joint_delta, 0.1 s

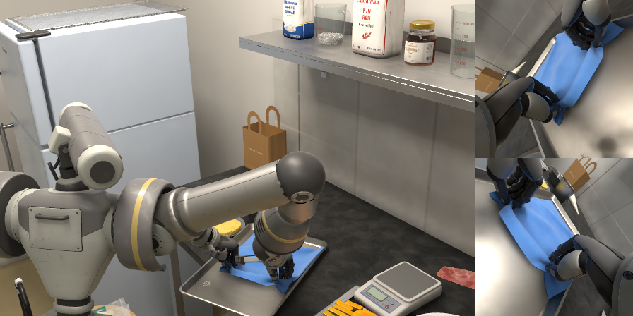R joints 32 119 -67 141 -11 -28 108, 376 -408 18, 3 -9 -100, 100 1 3, 0, tips 16 37 102, 18 52 106, 3 47 104, -11 46 102, -23 47 92. L joints 82 -14 -93 100 26 -91 71, 416 -266 19, 7 4 -100, -79 61 -3, 0, tips 15 -39 102, 19 -52 107, 3 -45 104, -10 -44 102, -23 -46 92. Torso joints 195. Camera -757 -597 886, 89 22 -41, 21 -98 -5

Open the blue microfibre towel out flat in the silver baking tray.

R506502488504492500504512t496487503i500499499m501506502r500506500l500507500 L487501506506490487490511t496515503i498501498m500493501r500493500l500494500 T499
